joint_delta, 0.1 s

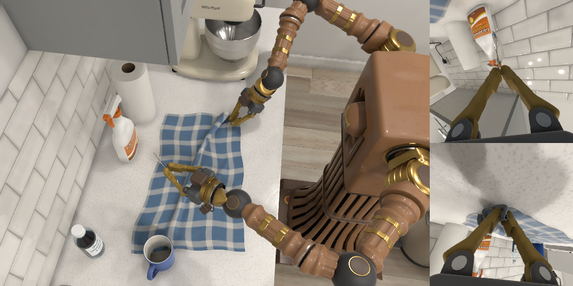R joints 107 26 65 110 63 49 -112, 521 -27 18, 51 30 -81, -50 86 0, 2. L joints 112 60 66 96 -145 -9 66, 666 283 203, 89 -41 -19, 41 91 0, 1. Torso joints 360. Camera 487 723 1118, 7 -51 -86, -99 -14 0

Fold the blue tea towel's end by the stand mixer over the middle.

R499499500499499500500503 L503538494469504534480499
